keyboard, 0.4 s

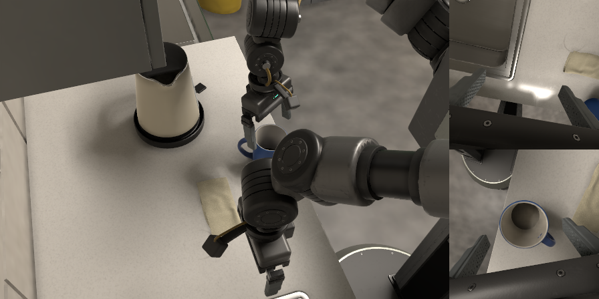R 101 831 659, 13 98 -12, -68 0 -73, 110. L 59 749 319, 0 100 0, -29 0 96, 110. Camera 953, 0 81 59, 100 0 0

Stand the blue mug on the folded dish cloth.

R> d6 f43 s4
